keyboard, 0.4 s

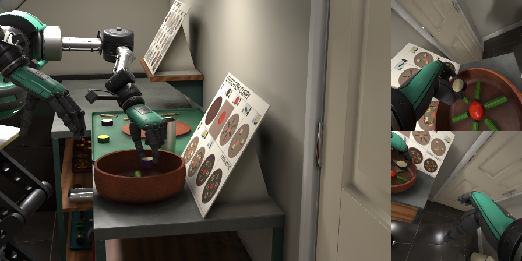R -289 334 1197, 1 100 0, 100 -1 -9, 96, tips 15 -12 123, 21 106 124, 4 106 125, -13 107 122, -28 104 102. L -116 477 1462, 14 98 -17, -62 22 75, 22, tips 15 -21 124, 15 -71 125, 7 -45 62, -10 -43 56, -22 -42 51. Base. Camera 582, 0 27 96, 100 0 0

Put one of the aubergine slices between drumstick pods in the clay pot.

L> d8 f25 s4 x15
